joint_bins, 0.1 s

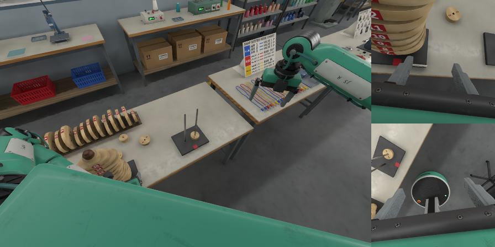R joints 83 41 -75 97 -94 100 -120, 611 -209 1234, 0 1 -100, -9 -100 0, 110. L joints 42 58 -122 138 -16 -100 -36, 264 310 950, 57 32 -76, 59 -80 11, 73. Torso joints 854. Base. Camera 128 17 1637, 59 13 -80, 22 -98 0

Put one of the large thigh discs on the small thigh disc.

128 128 128 128 128 128 128 255 114 133 129 126 118 127 133 169 128 128 128 128
